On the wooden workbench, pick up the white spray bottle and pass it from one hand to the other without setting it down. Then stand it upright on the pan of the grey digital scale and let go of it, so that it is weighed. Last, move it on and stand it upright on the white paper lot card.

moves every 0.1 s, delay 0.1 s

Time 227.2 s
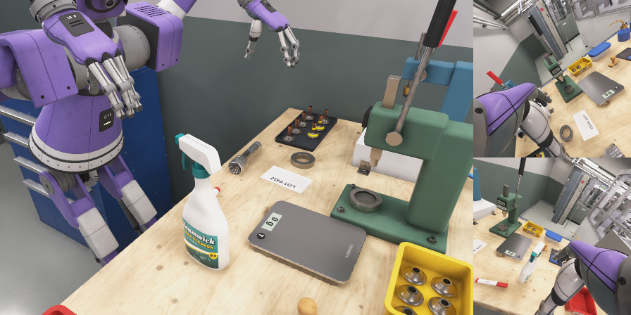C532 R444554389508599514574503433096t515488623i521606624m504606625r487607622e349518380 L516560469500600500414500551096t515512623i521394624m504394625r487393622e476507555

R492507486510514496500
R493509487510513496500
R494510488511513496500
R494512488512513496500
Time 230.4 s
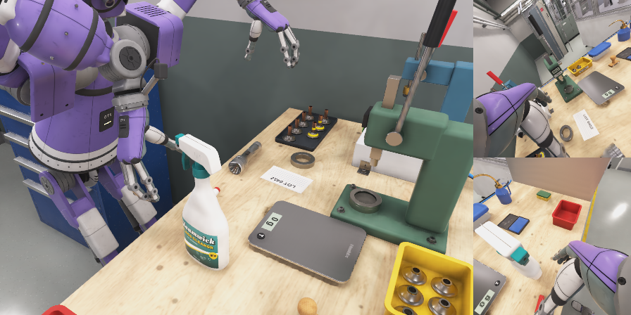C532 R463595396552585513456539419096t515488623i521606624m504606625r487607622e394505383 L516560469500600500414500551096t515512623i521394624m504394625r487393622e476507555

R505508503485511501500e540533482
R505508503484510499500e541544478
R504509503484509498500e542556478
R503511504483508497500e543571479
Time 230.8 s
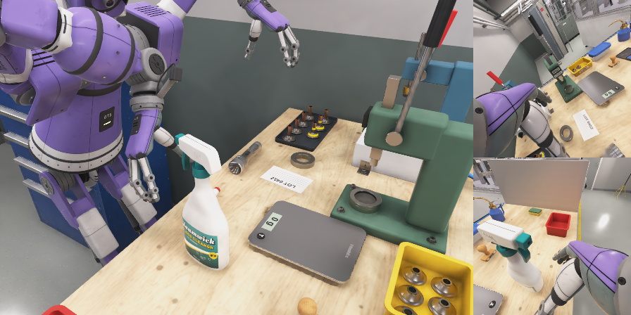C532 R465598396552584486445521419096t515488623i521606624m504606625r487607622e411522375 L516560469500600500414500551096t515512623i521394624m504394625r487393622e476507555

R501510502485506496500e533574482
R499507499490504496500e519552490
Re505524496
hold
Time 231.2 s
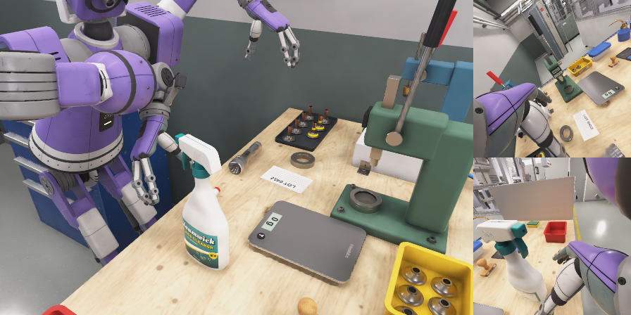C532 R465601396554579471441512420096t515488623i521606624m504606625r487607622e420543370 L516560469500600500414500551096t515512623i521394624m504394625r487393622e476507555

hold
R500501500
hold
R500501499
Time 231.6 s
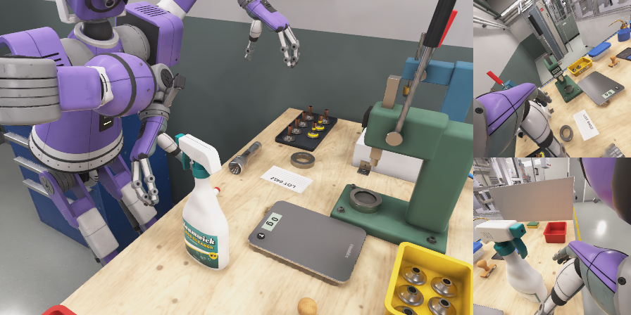C532 R465601396554579471441512420096t515488623i521606624m504606625r487607622e420543370 L516560469500600500414500551096t515512623i521394624m504394625r487393622e476507555

R501502498499499500500
R503503496498498501500
R504504495497497501500
R505506493496496501500
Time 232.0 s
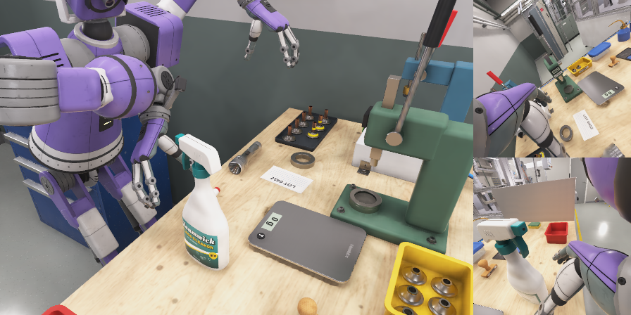C532 R466602394554579470443509419096t515488623i521606624m504606625r487607622e420543370 L516560469500600500414500551096t515512623i521394624m504394625r487393622e476507555

R506508491496495501500
R507508490495495501500
R507508489495495500500
R508508490496495500500
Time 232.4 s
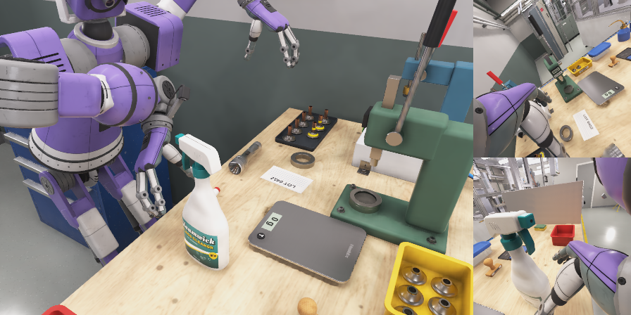C532 R469605390556577469448503414096t515488623i521606624m504606625r487607622e420544370 L516560469500600500414500551096t515512623i521394624m504394625r487393622e476507555

R509509490496496499500
R509509490496497498500
R510510491497497497500
R511511492498497496500
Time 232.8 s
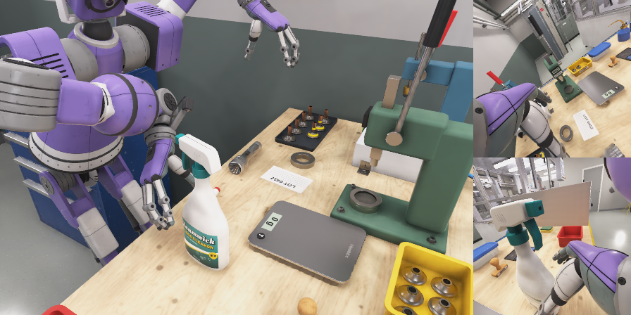C532 R473609386559574468453499412096t515488623i521606624m504606625r487607622e420545370 L516560469500600500414500551096t515512623i521394624m504394625r487393622e476507555

R511511492498498496500
R511511492498498496500
R510509493498498496500
R508507496499498497500e499508497
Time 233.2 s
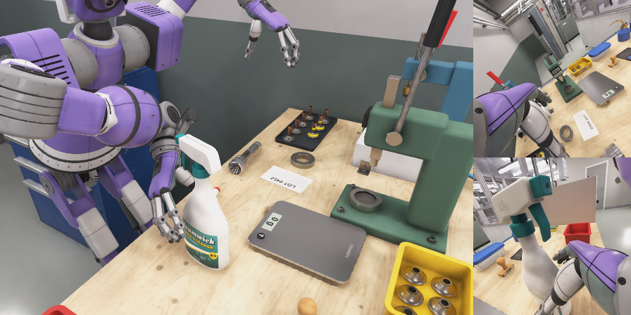C532 R478613383564570468456500410096t515488623i521606624m504606625r487607622e421548370 L516560469500600500414500551096t515512623i521394624m504394625r487393622e476507555

R506505497
R503503498500500499500
hold
hold
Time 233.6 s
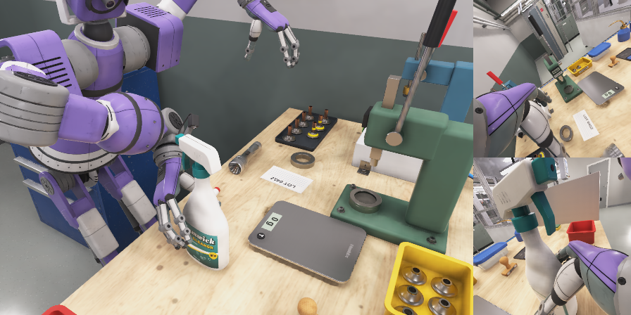C532 R479615382565569468456500410096t515488623i521606624m504606625r487607622e421550369 L516559469500600500414500551096t515512623i521394624m504394625r487393622e476508555

Rt500503501i500497501m500497500r500497500
Rt500508501i500492501m500491500r500491500
Rt500512501i500489501m500488500r500488500
Rt500512500i500488500m500488500r500488500
Rt500511500i500489500m500488500r500488500
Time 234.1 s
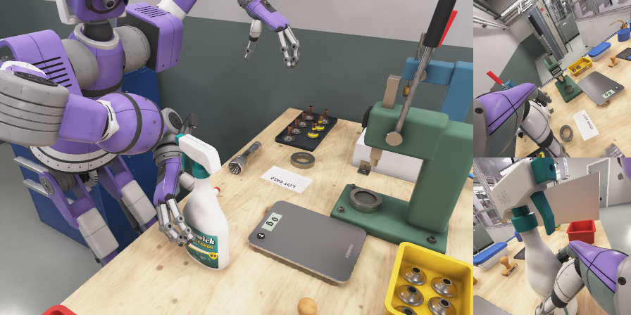C532 R479615382566569468456500410078t515500624i521593626m504594625r488594622e421550369 L516560469500600500414500551096t515512623i521394624m504394625r487393622e476508555

Rt500512500i500489500m500488500r500488500
Rt500513500i500489500m500488500r500488500
Rt500512500i500489500m500488500r500489500
Rt500503500i500498500m500501500r500498500
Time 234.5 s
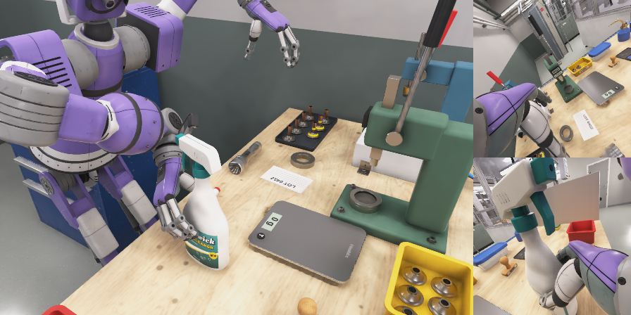C532 R479615382565569468456500410054t515512625i521582626m504580626r488578622e421550369 L516560469500600500414500551096t515512623i521394624m504394625r487393622e476508555

Rt501520497i500489499m500498499
Rt503537491i499480497m500493498
Rt503542487i499475495m500489497
Rt504543485i499470493m500485496r500499500
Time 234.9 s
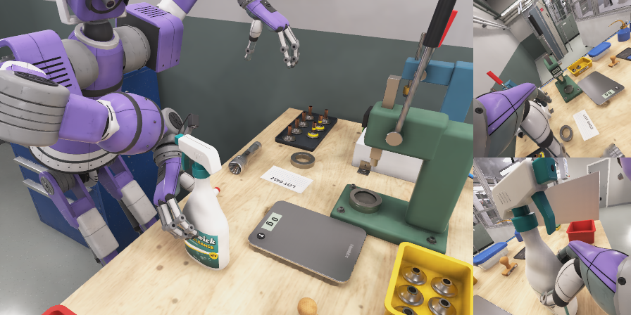C532 R479615382566569468456500410051t515516624i521583626m504581625r488580622e421550369 L516560469500600500414500551096t515512623i521394624m504394625r487393622e476508555

Rt504543485i500469493m501483496r500494500
hold
Rr500494499
Rt504542486i499471494m500485497r500494499
Rt504539488i499473494m500486497
Rt503537489i499474495m500487497r500495499
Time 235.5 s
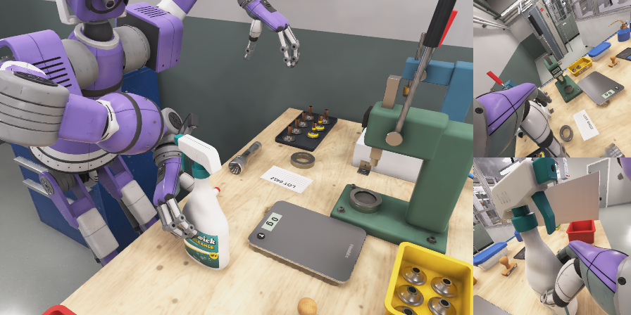C532 R479615382566569468456500410051t515515624i521582626m504580625r487576622e421550369 L516560469500600500414500551096t515512623i521394624m504394625r487393622e476508555

Rt503535490i499476495
Rt503533491i499477496m500488497r501496499
Rt503538489i499474495m500487497
R500497500500499500500t504543485i499471493m500485496r501495499
R500493500500498500500t504544484r500495499
R499487499500497500500i500470493m501485496
R499482499499497499500
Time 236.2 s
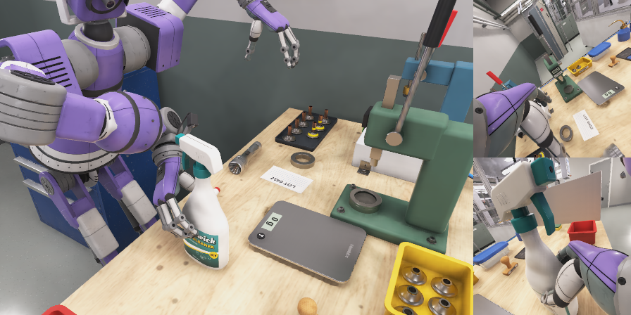C532 R479613382566569470459500409051t514515624i520582625m503580625r487576621e419548369 L516560469500600500414500551096t515512623i521394624m504394625r487393622e476508555

R501479501499495499500
R504478503500493500500
R507480504500491500500e489490497
R510484505500490499500
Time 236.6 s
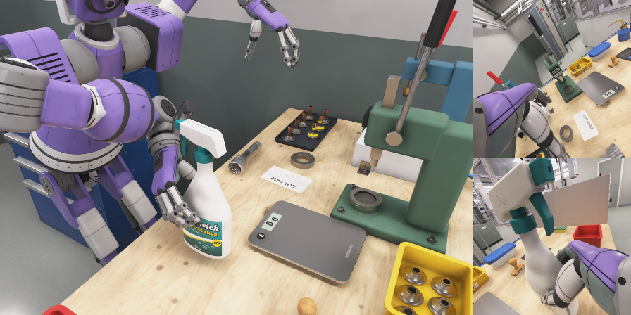C532 R481605383569569476467500406051t514515624i521582626m504580625r487577621e415543368 L516560469500600500414500551096t515512623i521394624m504394625r487393622e476507555

R513489506500489499500t507545484i499471493
R514492507500489500500
R515493508499489500500
R515495509499489500500
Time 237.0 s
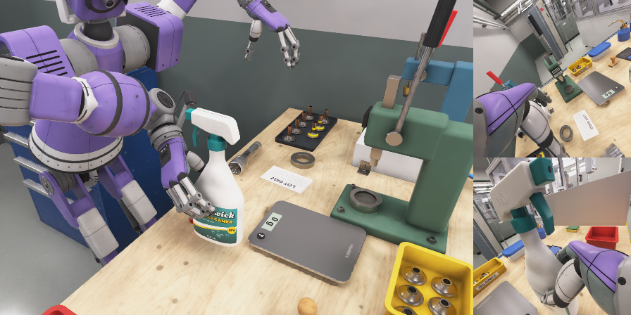C532 R486602386571569486480500402051t514515624i520582625m504580625r487576621e413541367 L516560469500600500414500551096t515512623i521394624m504394625r487393622e476507555

R516495509500488499500
R516496509500489499500
R517496509500489499500
R516497510500490500500
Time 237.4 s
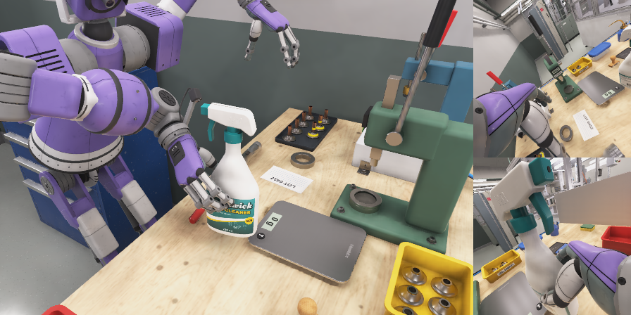C532 R493602390573568497496500400051t514515624i520582625m504580625r487576621e413540368 L516560469500600500414500551096t515512623i521394624m504394625r487393622e476507555

R516496510500490500500
R515496510500491500500e501500500
R515497509500491500500
R515497509500491500500
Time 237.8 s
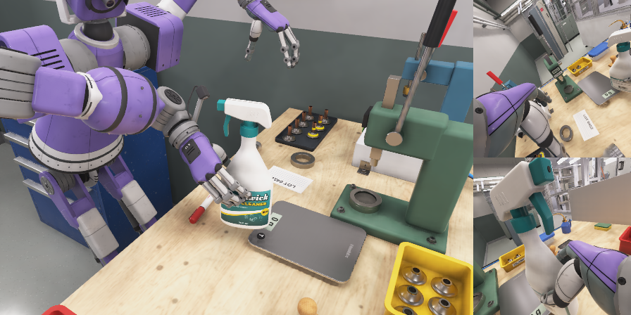C532 R501601395572569509512500401051t514515624i520582625m504580625r487576621e415540369 L516560469500600500414500551096t515512623i521394624m504394625r487393622e476508555

R513497508500492499500
R510497506500494499500
R507498505500495500500
R505498503500497500500
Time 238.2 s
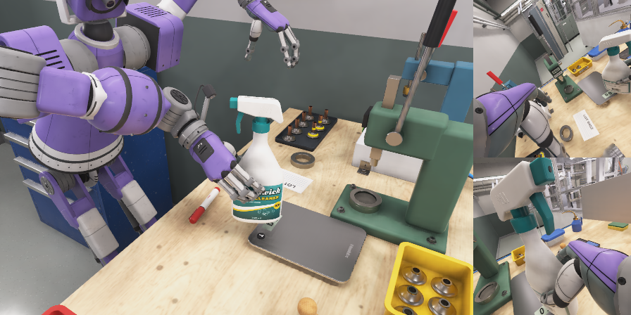C532 R505601397571569515521500402051t514515624i520582625m504580625r487576621e416539369 L516560469500600500414500551096t515512623i521394624m504394625r487393622e476507555

hold
hold
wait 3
L500499501
L501498503499499500500
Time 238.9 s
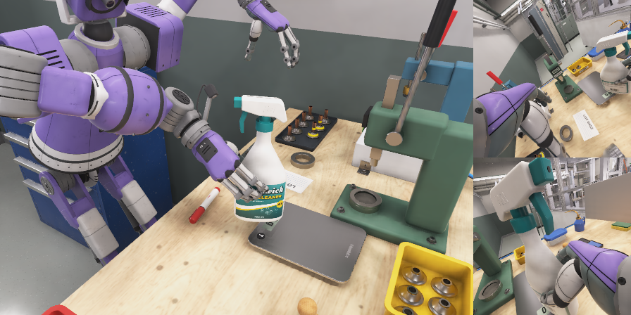C532 R507601398571569516523500403051t514515624i520582625m504580625r487576621e417539369 L516560469500600500414500551096t515512623i521394624m504394625r487393622e476508555

L503495506498498499500
L505492511497497499500
L508488515496497498500e493504514
L510486519495496498500e491505518
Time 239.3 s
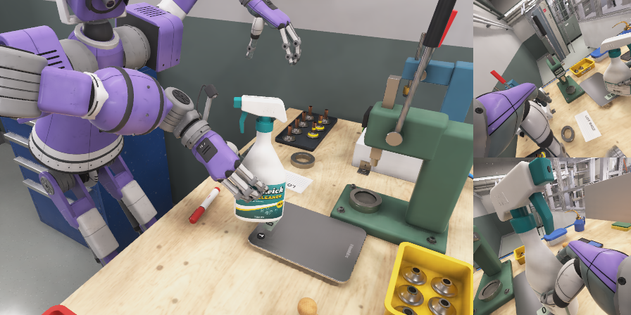C532 R507601398571569516523500403051t514515624i520582625m504580625r487576621e417539369 L518558471501600498413502549096t515512623i521394624m504394625r487393622e475509558

L510484523494495498500e491509521
L511483527493494498500e491514524
L512483529492494498500e490518525
L512482531491494498500e490522527
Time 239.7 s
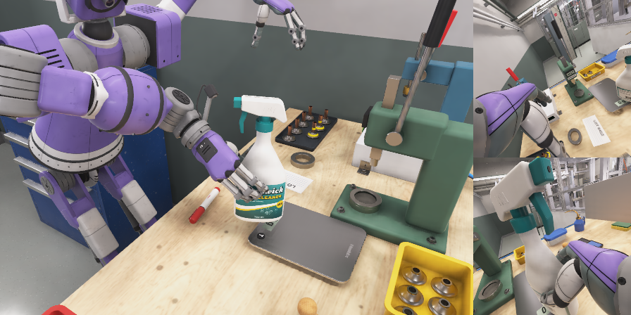C532 R507601398571569516523500403051t514515624i520582625m504580625r487576621e417539369 L523551481504599488409509541096t515512623i521394624m504394625r487393622e470515569

L510484532490494499500e491526527
L509485532489494499500e492529526
L509488530488496499500e495534525
L508491528487497500500e498538522
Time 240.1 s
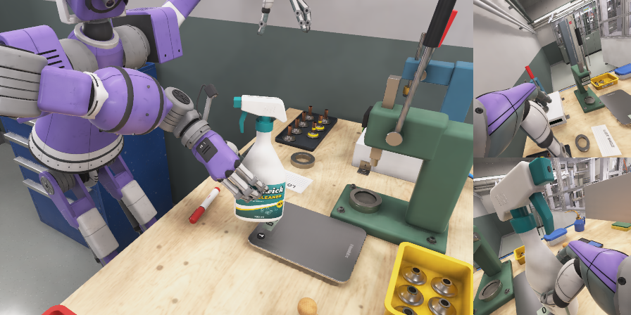C532 R506601398571569516523500403051t514515624i520582625m504580625r487576621e417539369 L527544493508596473407517532096t515512623i521394624m504394625r487393622e467527580

L506493523486499500500e502541517
L505496516487501501500e506542512
L504497509487503501500e511543506
L503497501487505500500e516543500
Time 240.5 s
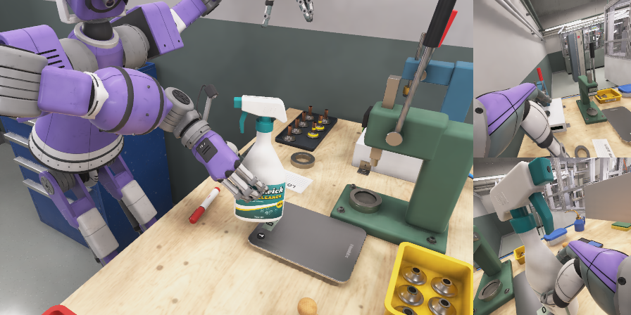C532 R506601398571569516523500403051t514515624i520582625m504580625r487576621e417539369 L530541501507589455406522528096t515512623i521394624m504394625r487393622e470545585

L502497493488508499500
L500495484489510499500e527536487
L499496475491513499500e528530481
L497494467493514498500e531524474
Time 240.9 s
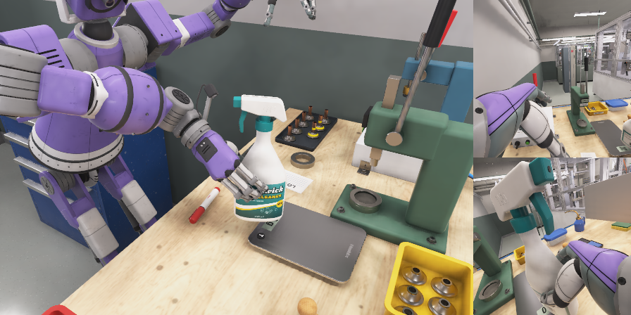C532 R507601398571569516523500403051t514515624i520582625m504580625r487576621e417539369 L530539496502580439410528534096t515512623i521394624m504394625r487393622e480561580

L495495457496517497500e537519464
R499497500500499499500 L494496449499519496500e538510457
L491497441502521494500e537502452
R499499500 L487499436505521492500e533493451
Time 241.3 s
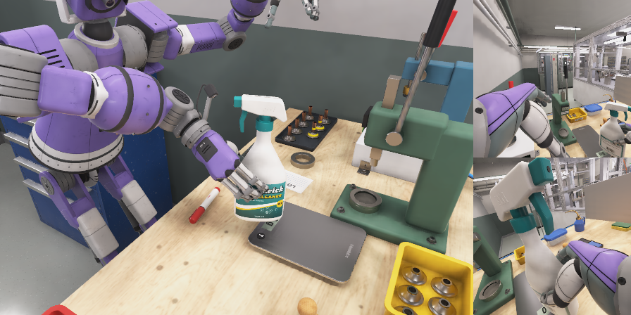C532 R507601398571569517523500403051t514515624i520582625m504580625r487576621e416539369 L528538478489577438423533555096t515512623i521394624m504394625r487393622e496566563

Rt507545484 L481499434508521490500e529484448
L477500434511521488500e524477447
L473500436513520486500e519471446
L471500440513518484500e512466450
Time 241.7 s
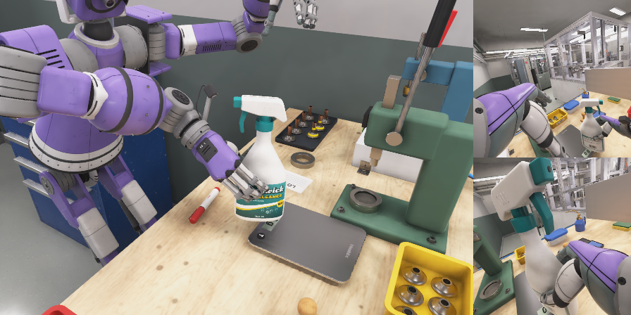C532 R507601398571569517523500403051t515515624i520582625m504580625r487576621e416539369 L520538451484587453449533579096t515512623i521394624m504394625r487393622e506557541

L470500448513516483500e506465453
L470501454514515482500e501463456
Re498500499 L473503461514513482500e496464462
L477501467513511482500e492464467
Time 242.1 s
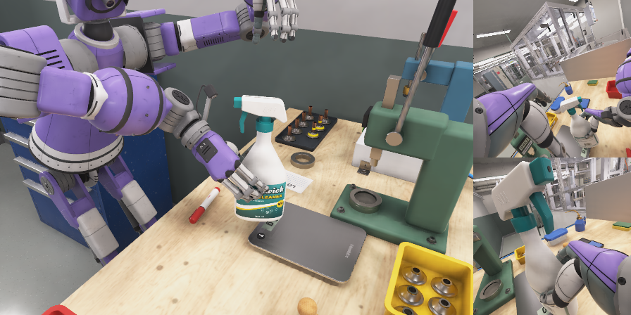C532 R507601398571569517523500403051t516515624i520582625m504580625r487576621e416539369 L509539430498597475476524594096t515512623i521394624m504394625r487393622e507542523

L480501473512508483500e490468471
L484502478511506484500e488470475
L487502482510506485500e487472478
L490501487509505488500e488478483
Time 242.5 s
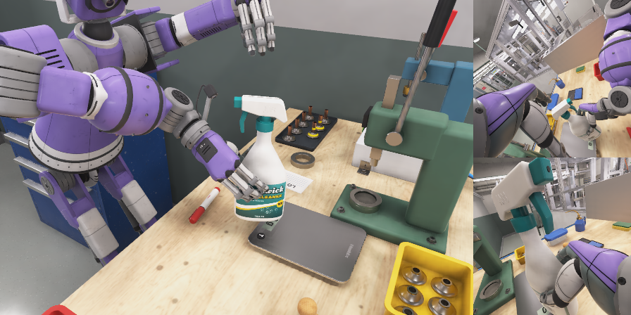C532 R507601398571569517523500403051t516515624i520582625m504579625r487576621e416539369 L502540421517598490491512599096t515512623i521394624m504394625r487393622e503532514

L492499490507503490500e489481486
L495500493505502492500e491485489
L497499496503501494500
L498500498502501497500
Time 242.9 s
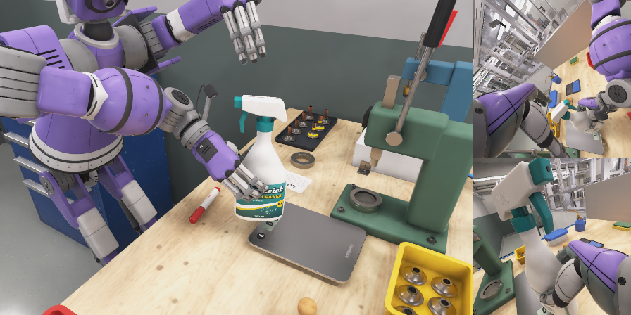C532 R507601398571568517523500403051t516515624i520582625m504579625r487576621e416539369 L500540416532595500497501600096t515512623i521394624m504394625r487393622e499523507

hold
hold
hold
hold
Rt505545484r500496500 L500501497t500499500i500501500m500501500r500501500
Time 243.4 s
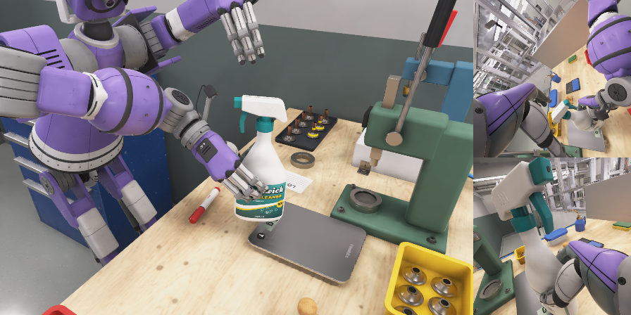C532 R507601398571569517523500403051t516515624i520582625m504579625r487576621e416539369 L500540416534594501498500600096t515512623i521394624m504394625r487393622e498522507

L501502494t500494502i500503501m500502500r500504500
L501504490t500499500i500501500r500502500
L502505486500500499500t500492502i500506502r500505500
L503507483t500478503i500513503m500505501r500506500
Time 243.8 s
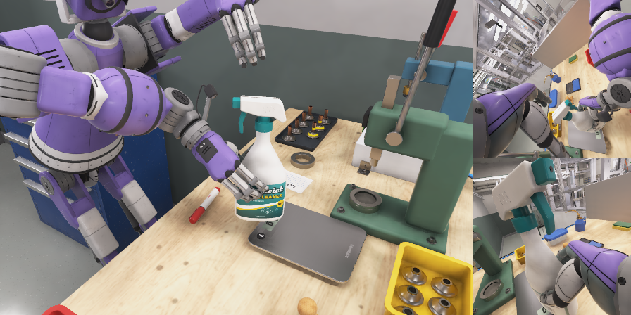C532 R507601398571569517523500403051t515515624i520582625m504580625r487576622e416539369 L500541413534594501498500600096t515509624i521397625m504396625r488396622e498523503

L504508481t500495500i500506500m500505500r500504500
L505509481t500501499i500500499m500509500r500505500
L506510482t500506498i500499498m500505499r500505500
L506511485t500499499i500502499m500505500r500505500
